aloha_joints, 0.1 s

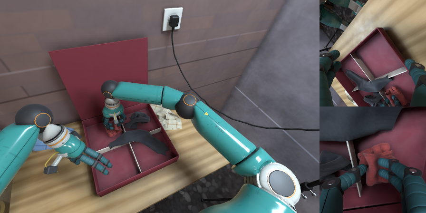R joints 128 30 -88 47 104 -83 -32, 665 -18 789, 2 7 -100, 25 97 7, 20, tips 0 -19 146, 12 17 147, -12 18 147. L joints 121 67 -66 92 122 -101 -85, 486 144 906, -31 -21 -93, 76 54 -38, 120, tips 0 70 145, 12 -68 146, -12 -68 146. Torso joints 299. Base. Camera 218 114 1447, 48 -45 -75, -61 -79 8
[2.112, 1.166, -1.150, 1.611, 2.132, -1.766, -1.491, 0.95, 0.000, 0.070, 0.145, 0.012, -0.068, 0.146, -0.012, -0.068, 0.146, 2.226, 0.529, -1.531, 0.818, 1.823, -1.453, -0.567, 0.16, 0.000, -0.019, 0.146, 0.012, 0.017, 0.147, -0.012, 0.018, 0.147, 0.299, 0.000, 0.000, 0.000]

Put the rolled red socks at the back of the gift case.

[2.112, 1.166, -1.150, 1.611, 2.132, -1.765, -1.491, 0.95, 0.000, 0.069, 0.145, 0.012, -0.067, 0.147, -0.012, -0.067, 0.147, 2.252, 0.418, -1.566, 0.647, 1.802, -1.558, -0.621, 0.22, 0.000, -0.022, 0.146, 0.012, 0.021, 0.147, -0.012, 0.024, 0.147, 0.299, 0.000, 0.000, 0.000]
